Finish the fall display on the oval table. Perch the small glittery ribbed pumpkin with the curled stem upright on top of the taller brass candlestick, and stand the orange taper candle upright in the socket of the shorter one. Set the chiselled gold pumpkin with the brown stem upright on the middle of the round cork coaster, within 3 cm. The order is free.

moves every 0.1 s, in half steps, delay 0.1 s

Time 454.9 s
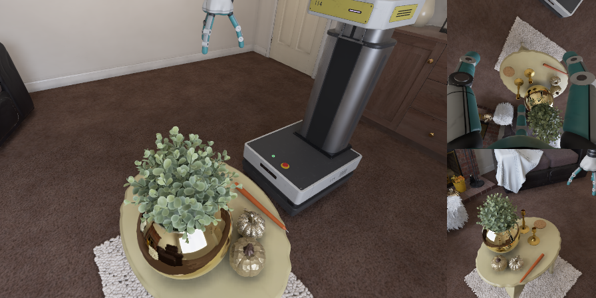C539 R498561463500600500556500417142t500418647i571541647m429541647e520500476

hold
R500502500
R500508500
R500516500e500516500
R500526500e500526500
R500534500e500534500
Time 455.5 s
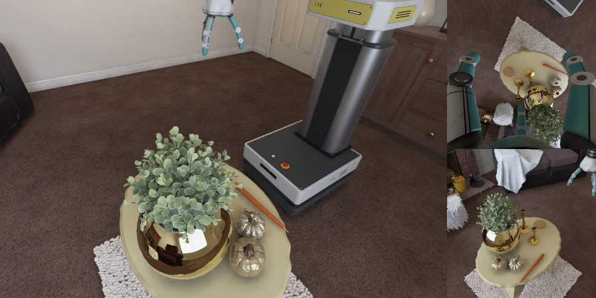C539 R498563463500600500556500417142t500418647i571541647m429541647e520501476

R500542500e500540500
R500550500e500544500
R500556500e500548500
R500562500e500546500
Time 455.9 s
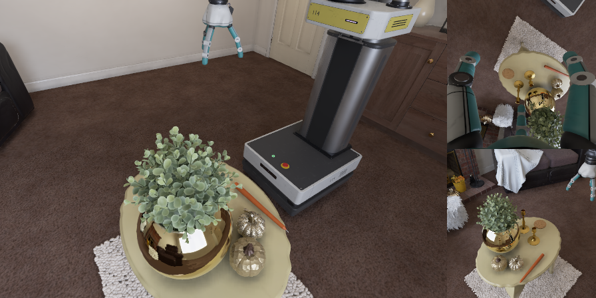C539 R498571463500600500556500417142t500418647i571541647m429541647e520509476

R500562500e500546500
R500560500e500546500
R500560500e500546500
R500560500e500546500
